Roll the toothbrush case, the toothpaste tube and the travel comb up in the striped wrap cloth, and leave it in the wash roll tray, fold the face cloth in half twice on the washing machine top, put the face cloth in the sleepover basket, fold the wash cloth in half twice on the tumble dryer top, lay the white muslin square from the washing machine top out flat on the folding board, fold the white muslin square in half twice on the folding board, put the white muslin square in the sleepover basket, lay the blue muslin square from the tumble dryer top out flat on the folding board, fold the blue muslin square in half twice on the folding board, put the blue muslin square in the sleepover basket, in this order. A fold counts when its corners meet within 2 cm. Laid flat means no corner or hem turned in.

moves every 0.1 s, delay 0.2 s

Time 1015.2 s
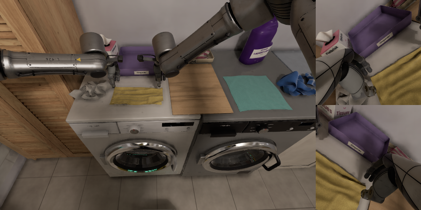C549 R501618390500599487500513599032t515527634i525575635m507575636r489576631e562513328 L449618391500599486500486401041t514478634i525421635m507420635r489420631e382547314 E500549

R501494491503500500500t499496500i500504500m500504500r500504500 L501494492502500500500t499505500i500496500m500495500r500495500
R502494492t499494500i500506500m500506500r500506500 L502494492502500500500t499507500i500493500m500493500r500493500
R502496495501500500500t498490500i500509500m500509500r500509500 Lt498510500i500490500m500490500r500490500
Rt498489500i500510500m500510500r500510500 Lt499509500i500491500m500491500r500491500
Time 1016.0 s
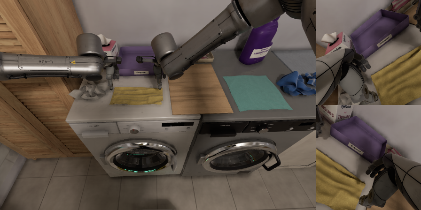C549 R501615387500600491500509600065t512511635i525591636m507591636r489592632e564510327 L449616387500599490500490401068t512491634i525407635m507407635r489406631e379545311 E500549

R504508493507500500500i500498500r500498500 L502507494504500500500
R505511492508500500500t501503500i500495500m500495500r500495500 L503510493504500500500
R505511492508500500500t501503500i500495500m500495500r500495500e505512504 L503510493504500500500
R504511492507500500500i500495500m500495500r500495500e505513504 L502511493503500500500
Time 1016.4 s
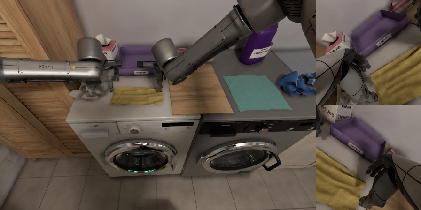C549 R502618386500600497500503600065t512510634i525591635m507592636r489592632e566512328 L449618386500600493500493400069t512491634i525406635m507406635r489406631e378547311 E500549

R503511492507500500500t501503500i500495500m500495500r500495500e504517505 L502510493504500500500
R504511493508500500500t501503500i500496500m500496500r500496500e504519505 L502511493504500500500
R504510493509500500500t501504500i500496500m500495500r500496500 L502510494503500500500
R502509492509500500500t501504500i500497500r500497500e508524505 L502510496502500500500
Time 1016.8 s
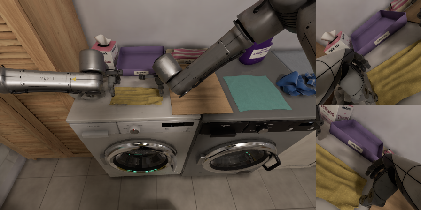C549 R503623383501600508500492600055t512514634i525585635m507585636r489585632e568517329 L450623384500600499500499400069t512491634i525406635m507406635r489406631e377552309 E500549

R501509492510500501500t501504500i500496500m500496500r500496500e511530505 L502510499
R501508492511500501500t501505500e508528504 L502511500
R501508492511500500500t501505500 L503511501
Rt500505499i500497499m500498499 L502506500
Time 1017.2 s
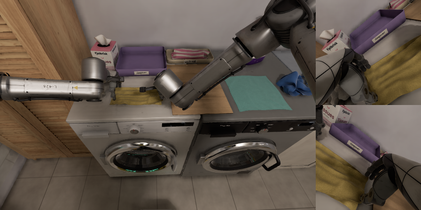C549 R504627381500598522500478598046t513518634i525580635m507580636r489581632e572526331 L450628383500600501500501400069t512491634i525406635m507406635r489406631e377556309 E500549

R500501497502500500500t500501500i500499500m500499500r500499500
Rt500501500
hold
hold
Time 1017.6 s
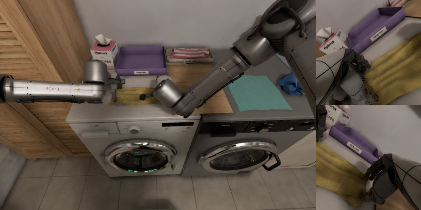C549 R504628380501595530500470595039t514523634i525578635m507578635r489579632e572531332 L450630383500600501500501400069t512491634i525406635m507406635r489406631e378558309 E500549

hold
L501501499
L501504499
L501505499
L500505499
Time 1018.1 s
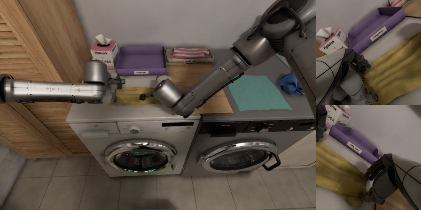C549 R504628380501596530500470596039t514523634i525578635m507578636r489579632e572531332 L450631383500600501500501400069t512491634i525406635m507406635r489406631e378558309 E500549

hold
hold
hold
hold
L501503498
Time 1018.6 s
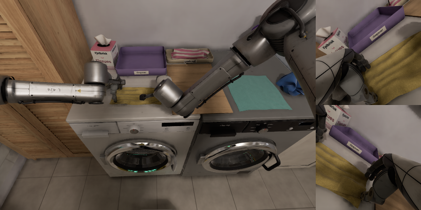C549 R504628380501596530500470596039t514523634i525578635m507578636r489579632e572531332 L450631384500600501500501400069t512492634i525407635m507406635r489406631e378559309 E500549

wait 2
R501502499
R501504500
R500503500 Li499500501
hold
Rt500499500 Lt500500499
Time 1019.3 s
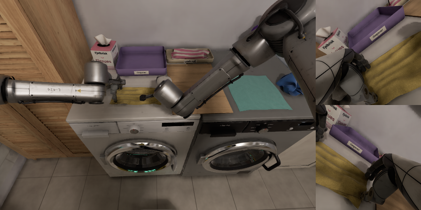C549 R504629380501596530500470596039t514523634i525578635m507578636r489579632e572532332 L450631384500600501500501400069t512492634i525406635m507406635r489406631e378559309 E500549

hold
Rt500498500
L500503499
R501500499 Li501500499
R500500497 Lt500500501
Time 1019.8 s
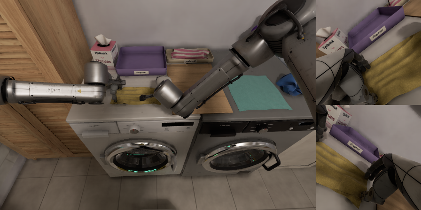C549 R504629380501596529500471596038t514524634i525578635m507578636r489579632e572532332 L450631384500600502500502400070t512492633i524406636m506406635r489406631e378559309 E500549

R500500496t500497501 Lt500499501
R499500495
R499500495
R498501495
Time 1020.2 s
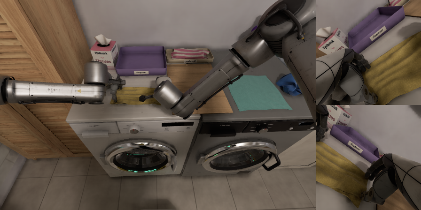C549 R503629380501596530500470596039t514524634i525578635m507578636r489579632e572532332 L450631384500600501500501400070t512492634i525407635m507407635r489406631e378559309 E500549

R498501495t499497500
R499500495 Lm499499501
R499500495t499496500
R499500495
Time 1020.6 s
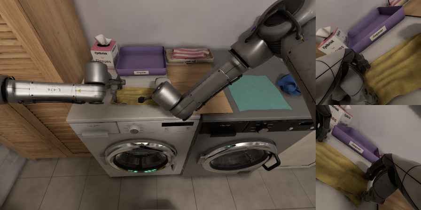C549 R502629378501596529500471596039t514524634i525578635m507578636r489579632e571532332 L450631384500600501500501400069t512492634i525406635m507407635r489406631e378559310 E500549

R498501495 Li500499501
hold
R500500498 Lm500499500
Lt500499500
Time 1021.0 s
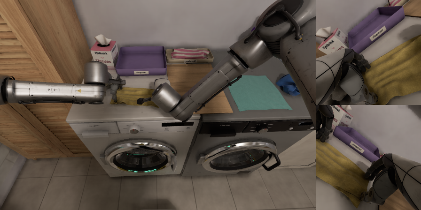C549 R502629376501596530500470596040t514523634i525578635m507578636r489579632e571533333 L450631384500600501500501400070t512492634i525406636m506406636r489406631e378559310 E500549

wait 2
R502500501 Li500500499
R503500503e500499500 Lm501499500
R504500504e500499500
R503501504
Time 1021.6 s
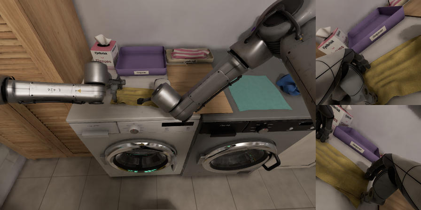C549 R502629376501596529500471596040t514522634i525578635m507578636r489579632e571533333 L450631384500600501500501400070t512492634i525406635m506406635r489406631e378559310 E500549

R504501505t500499500 Li499500500m500499501
R504501505
R504501505
R504501505t500500501
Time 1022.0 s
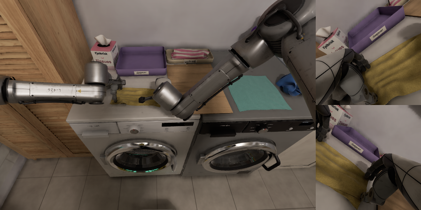C549 R503629378501596529500471596041t514521634i525578635m507578636r489579632e571532333 L450632384500600501500501400070t512492634i525406635m507406635r489406631e378559310 E500549

R504501505
R504501504e507508500
R503501503t500499500 Li501501500
hold
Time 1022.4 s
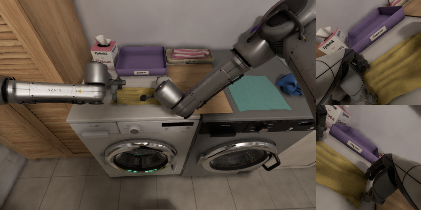C549 R504629380500596529500471596039t514523635i525578635m507578636r489579632e573533332 L450632384500600501500501400070t512492634i524406635m507406636r489406631e378559310 E500549

Lt500499501i501501501m500500501
Lm499500500
Li500499500
Rt500498500 Lr500501500
R501500500 Lt500496500i499502500m500502500r500504500
R501496500 L500503498t500490499i499506500m500503500r500505500
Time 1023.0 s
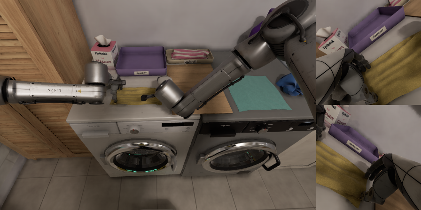C549 R505629381501596529500471596039t514523634i525578635m507578636r489579632e574534332 L450632384500600501500501400069t512492635i525407636m506406635r489406631e378559310 E500549

R500493499t500501500i500498500m500498500r500498500 Lt500487499i499507500m500504500r500504500
R498492497497500500500t500503500r500495500 Lt500489499i500506500m500505500r500504500
R497492495493500500500t501508499i500496499m500497499r500494500 Lt500493500i500505500m500506500r500506500
R497493493491500500500t500502500i500497500m500497500r500498500 Lt500497500m500506500r500507500
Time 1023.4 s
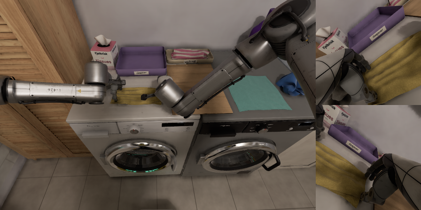C549 R505628381501596529500471596040t514522634i525578635m507578636r489579632e574533332 L450632384500600501500501400060t513486634i524411636m506409635r489411631e378559309 E500549

R497495492490500500500t501503500i500496500m500495500r500498500 Lt500499500i500503500r500507500
R497494493490500500500t500502500i500497500r500498500e497486498 Li500503500m500503500r500505500
R497494493491500500500t501504500i500497500m500497500e496486498 Lm500502500r500504500
R499496495494500500500t500504499m500498499e496493499
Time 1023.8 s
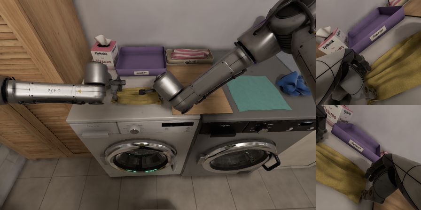C549 R503626378501598518500482598031t515527634i525574635m507574636r489574632e574528331 L450632384500600501500501400050t513481634i524416636m506415635r489418631e378559309 E500549

Rt500499500i500500501r500499500e498498500 Lm500502500
Rt499500500i500499500m500499500 Lr500501500
Rt500506499i500496499m500498500
Rt500499501i500499500m500501501 Lr500501500
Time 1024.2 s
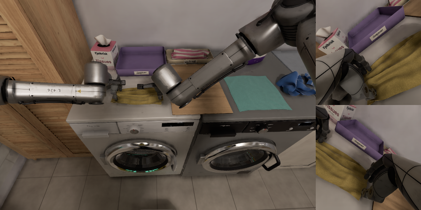C549 R502625376500600509500491600024t515531633i525571636m507570635r489572632e574524331 L450632384500600501500501400048t513481634i524417636m506417635r489422631e378559309 E500549

Rt500499501i500501500m500501500
R500500499
R500500500
hold
hold
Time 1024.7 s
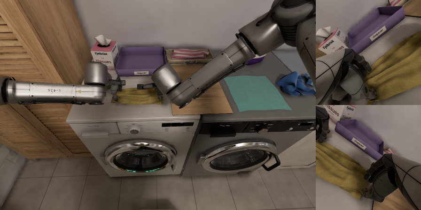C549 R502625376500600509500491600024t515530634i525570635m507570635r489571632e573524331 L450632384500600501500501400048t513481634i524417636m506418635r489423631e378559309 E500549

hold
R500503499t500497500i500503500m500504500r500503500
R499506498501500500500t500499500i500502500m500502500r500502500
R499508498t499496500i500504500m500504500r500505500
R499508499t499494499i500506500m500506500r500506500
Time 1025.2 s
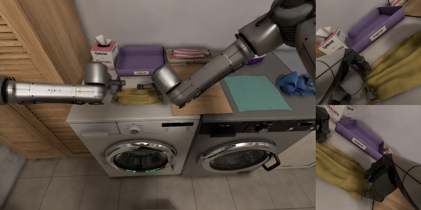C549 R502626376500600509500491600026t515530634i525571635m507571635r489572632e573525331 L450632384500600501500501400048t513481634i524417636m506418635r489423631e378559309 E500549

R500508499
R500508499499500501500t499497500m500503500
hold
hold
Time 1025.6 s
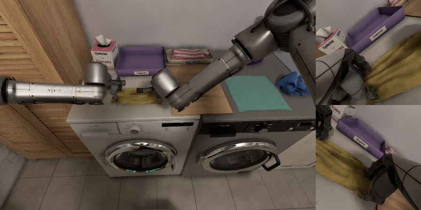C549 R502629376501600509500491600038t514524634i525578635m507578635r489578632e573528332 L450632384500600501500501400048t513481634i524417636m506418635r489423631e378559309 E500549

hold
hold
R501500499
R501502499
R501503500
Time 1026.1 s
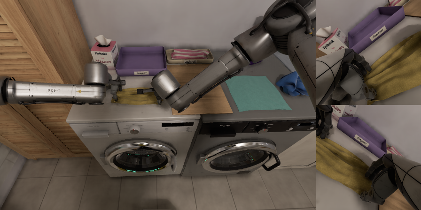C549 R501630375500600509500491600040t514523634i525579635m507579635r489579632e573530332 L450632384500600501500501400048t513481634i524417636m506418635r489423631e378559309 E500549

R500504500
R500504500
R501504499
R501503499
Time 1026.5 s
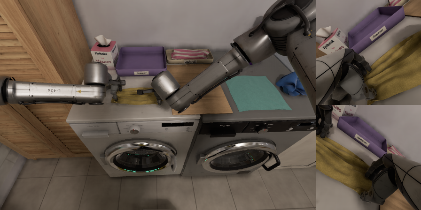C549 R501631376500600508500492600040t514523634i525579635m507579635r489579632e573531332 L450632384500600501500501400047t513481634i524417636m506418635r489423631e378559309 E500549

hold
Rt500499500
Lr500501500
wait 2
R500502500499500500500 L500504499
R500503500497500500500t500501500i500499500m500499500r500498500 L500503499
R501503499t500503500i500498500r500496500
R501502497500500500500t501510498i499495499m500497499r500495500
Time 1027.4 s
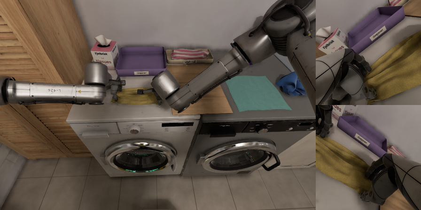C549 R501631376500600507500493600040t514523634i525579635m507579635r489579632e573531332 L450632384500600501500501400047t513481634i524418636m506418635r489424631e378559310 E500549

R501502497t501517496i499491498m500495499r500496500
R501502497502500500500t501519496i499490498m500494499r500497500
R501500497502500500500t500513497i500492499m500495499r500497500
R501500496502500500500t499508498i500494499m500496499r500496500
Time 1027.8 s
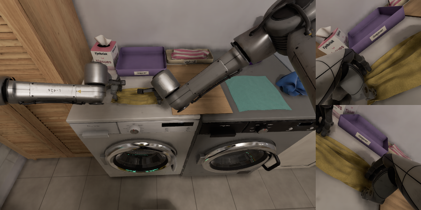C549 R502632375500600505500495600026t516532632i524573634m507576634r489574632e573530332 L450632384500600501500501400047t513481634i524418636m506419635r489424631e378559310 E500549

R501500496t499505499i500495500m500495500r500496500
R501499496501500500500t499503500r500496500
R501499498501500500500t499501500r500496500
Rt498498501i500499500m500498500r500496500
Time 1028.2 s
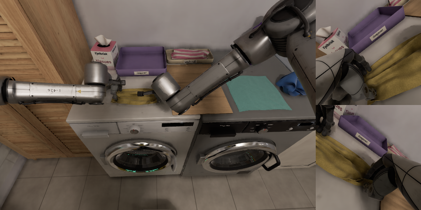C549 R502632374500600508500492600006t518545629i524564633m507570633r489570632e573531332 L450632384500600501500501400047t513481634i524418635m506419635r489424631e378559309 E500549

Rt498496502i500501500r500496500
Rt498494503i500502501m500500501
Rt498494502
Rr500499500
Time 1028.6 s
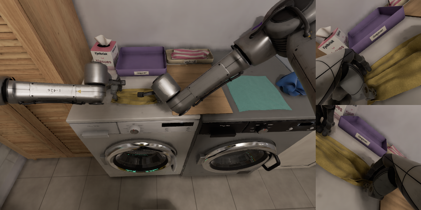C549 R502632374500600509500491600005t518544631i524563634m507567634r489565632e573531332 L450632384500600501500501400047t513481634i524418635m506419635r489424631e378559309 E500549

Rt499496501r500499500
Ri501501500
Rt499496501
Lt500502500i501498500m500498500r500496500
Lt499506500i501494500m500493500r500489500
Lt499508500i500491500m500490500r500487500
Rt499496501 Lt499508500i500492500m500491500r500488500
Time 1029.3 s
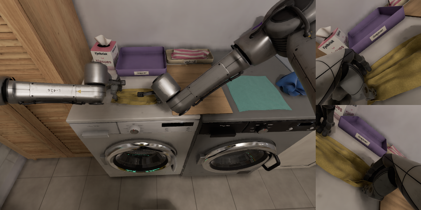C549 R502632374500600509500491600012t517538633i525566635m507567635r489562632e573531332 L450632384500600501500501400047t513482634i524418635m506418635r489423631e378559309 E500549

Ri500501501 Lt499507500i500494500m500494500
Lt499506501i500496500m500496501
Li500497500
Lt499504500i500497500m501498501
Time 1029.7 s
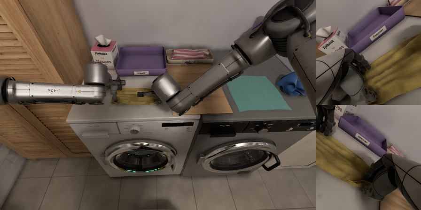C549 R502632374500600509500491600013t517538633i525566635m507567635r489562632e573531332 L450632384500600501500501400063t512488634i525409635m506408635r489408631e378559309 E500549

Lt499505500m501497500r500498500
Lt499507499i500498500m500495500r500496500
Lm500495500
Lt499507499i500497500m500494500r500497500
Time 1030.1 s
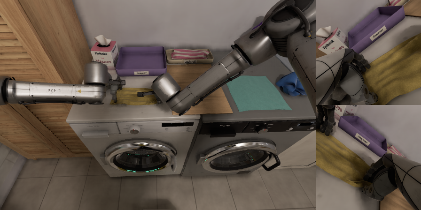C549 R502632374500600509500491600013t517538633i525567636m507567635r489562632e573531332 L450632384500600501500501400070t512492634i525406635m507406635r489407631e378559309 E500549

Lt499507499i500496500m500493500r500497500
Li500496500r500498500
Lt499507500i500496500
hold
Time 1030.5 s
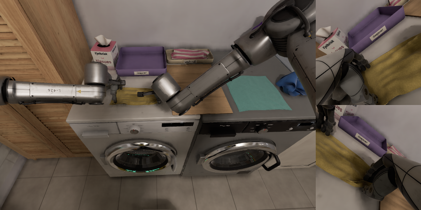C549 R502632374500600509500491600013t517538633i525567636m507567635r489562632e573531332 L450632384500600501500501400076t511495633i525404636m507402635r489402631e378559309 E500549

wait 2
Lm499496501
Lt499500500i500499500m500500501r500503500
Lt500494500i500503500m500502500r500505500
Lt500494500m500502500
Lt500494500m500503500r500503500
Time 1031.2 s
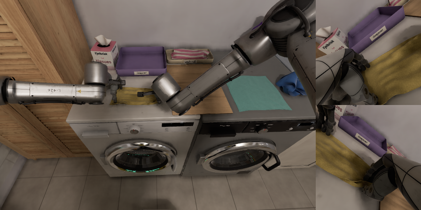C549 R502632374500600509500491600013t517538633i525567636m507567635r489562632e573531332 L450632384500600501500501400076t511495634i525402636m507402635r489402631e378559309 E500549

Lt500496500r500503500
Li500501500m500503500
R501500499 L501502499t500499500r500502500
R501495499t499496501i500501500m500501500r500502500 L501498499r500502500
R501490499t499495501m500502500r500505500 L500494498
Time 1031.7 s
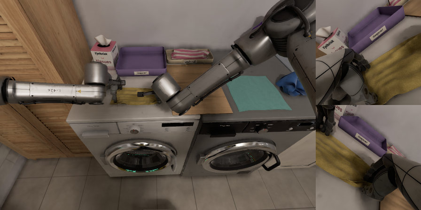C549 R502632374500600509500491600014t516537633i525567636m507567635r489562632e573531332 L450632384500600501500501400071t512492634i525405636m507405635r489409631e378559309 E500549

R501486499t499494501i500504500m500504501r500509500 L500490498
R501486499t500498501i500502500m500502501r500506500e500489498 L501487499
R503487501499500500500t499496500i500505500m500504500r500506500e499490498 L501487500499500500500t500501500r500499500
R505489504498500500500t500499500i500501500m500501500r500501500e501491498 L500488500t500502500i500499500m500499500r500496500
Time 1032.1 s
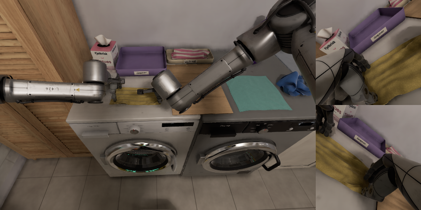C549 R502628373500600509500491600022t515531634i525570636m507570635r489569632e574529331 L450629383500600501500501400069t512491634i524406636m507406635r489410631e377558309 E500549

R506490507498500500500t499496500i500504500m500504500r500504500 L500488501498500500500t500503500m500498500r500494500
R508491508497500500500t500499500i500501500m500501500r500501500 L500488501498500500500t500501500m500499500
R508491507497500500500t499496500i500504500m500504500r500504500 L499487501498500500500r500498500
R508490507497500500500t500499500i499500500m499500500r500501500 L499487500498500500500t500499500m500501500r500501500
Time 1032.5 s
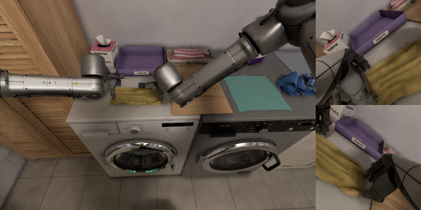C549 R504624376500600506500494600029t515528635i525573636m507573636r489573632e575524330 L450625384500600499500499400072t511493634i525405636m507405635r489406632e377555309 E500549

R508490507497500500500t499496500i500503500m500503500r500504500 L499488500498500500500t500498500
R507491507497501500500t499494500i500506500m500506500r500506500 L499489501498500500500t500493500i500503500m500502500
R505494504t499491500i500509500m500510500r500509500 L500492501t500499500i500502500m500501500
Rt498490500i500511500m500511500r500510500 Lt500497500i500502500m500502500
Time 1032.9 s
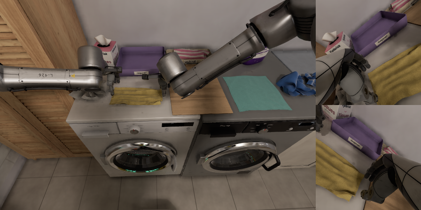C549 R507620379500600501500499600034t514525634i525576636m506576635r489577632e578520329 L449620384501600496500496400070t512492634i525405636m507406635r489406632e377551309 E500549

Rt499492500i500508500m500508500r500508500 Lt500503500i500499500m499500500
hold
Lm500499500
hold
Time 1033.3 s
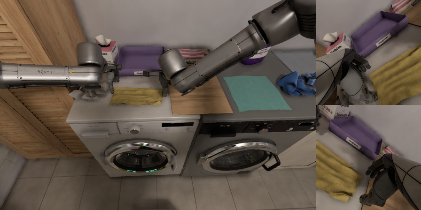C549 R508619380500600500501500600057t513514635i525588636m506588636r489588632e578519328 L449619385501600495500495400067t512490634i525407636m506407635r489406632e377550309 E500549

R498500500500498500500 L499498498500501500500t500499500m501500500
R492501501500495500500 L497497498500503500500t500495500i500502500m500502500
R488502502500494501500i500501500 L495496497500504500500t500499500i501500500m500501500r500501500
R488502503501493501500e491506503 L494496497500504500500t500499500i501500500
R488503502501493500500t500499500 L494496498500504500500t500495500i500503500m500502500r500502500
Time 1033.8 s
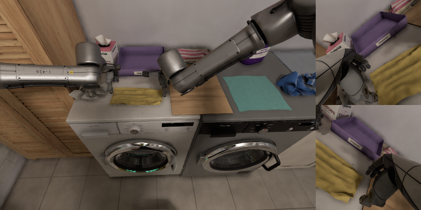C549 R506620380500600500497500600059t512514634i525588636m507589636r489589632e577519328 L448618385500600495499495400067t512490634i525406636m507407635r489406632e376549309 E500549

R488503502501493500500 L495495498500504500500t500501500i500502500m500501500
R488502502500493501500m500501500r500501500 L495495497500504500500t500497500i499502500m500502500r500502500
R488502502500493501500 L495496497500504501500t500502500m500501500
R488503502501493500500 L495496497500504501500t500500499
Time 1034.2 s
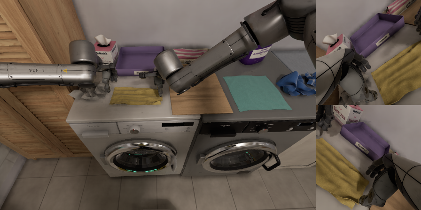C549 R500621382500600501487499599060t512513634i525589636m507589636r489589632e574521329 L446617384500600495492495400062t512487634i525409636m507409635r489408632e374547306 E500549

R488504502501493500500 L495496497500503500500t500501500i500501500e497494497
R489505503500494501500 L494496497500503500500i501500500r500501500
R491507502500494501500 L495495498500504500500i500502500m500501500
R493509502501495500500 L495495498500504500500t500499500i500502500m500502500r500502500
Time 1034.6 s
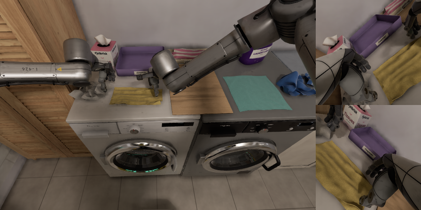C549 R495622383500600501477499597061t512513634i525589636m507589635r489590632e571523330 L443615383499600495487495401062t512488634i524409636m507409635r489409632e372545304 E500549

R494511501501496500500 L495495497500504500500t500496500m500501500
R495509501500497501500 L496496497500503500500t500499500m500501500
R498503500500498501500
hold
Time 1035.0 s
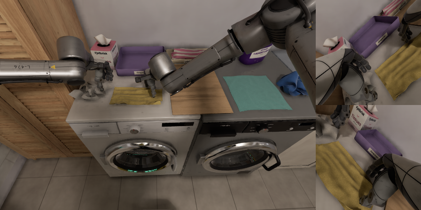C549 R491626384500600501470499595061t512513634i525589636m507589635r489590632e569527332 L440614382499600495481495402060t512487634i525411636m507411635r489410632e370543302 E500549

hold
hold
hold
R501503498t500499500i500501500m500501500r500501500e495501501
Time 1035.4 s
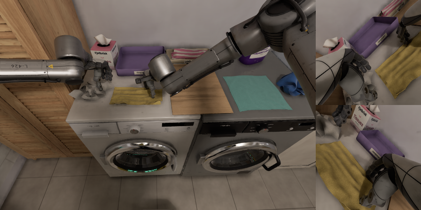C549 R490627385499600501468499595061t512513634i525589636m507589635r489590632e569528332 L440613382499600495480495402059t512487634i525411636m507411635r489411632e369542301 E500549

R501506498i500502500e494502501
R501506499500500499500m500501500e494507502
R501506499e496509502
hold
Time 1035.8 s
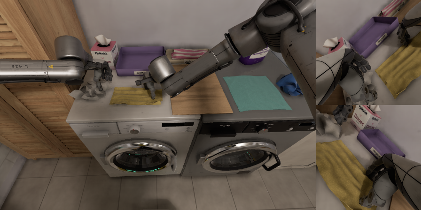C549 R490629384500600501468499595062t512512634i525590636m507590635r489591632e568528332 L440614382499600495480495402060t512487634i525411636m507411635r489411632e369542301 E500549

hold
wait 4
R501498499
hold
hold
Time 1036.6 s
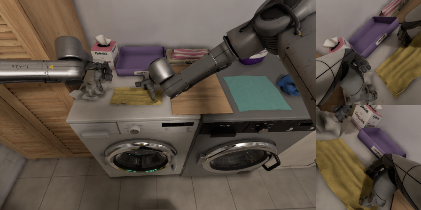C549 R490631384500600501468499595063t512512634i525591636m507590635r489591632e568530332 L440614382499600495480495402060t512487634i525411636m507411635r489411632e369543301 E500549

hold
R501500498t500497500i500502500m500502500r500503500
R501502497
R501504497m500502500
R501504498
